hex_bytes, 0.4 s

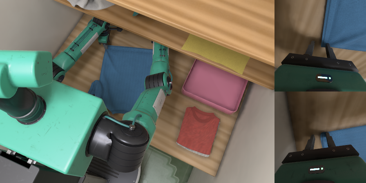R 96 1243 750, 0 100 1, -15 1 -99, 40. L -211 1244 790, 0 100 0, -16 0 -99, 40. Base. Camera 1265, -2 93 36, 100 2 0

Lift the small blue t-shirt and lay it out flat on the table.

8007CC7FB8AC7FD7FEA338007D27F58B17F9800A1F800800800
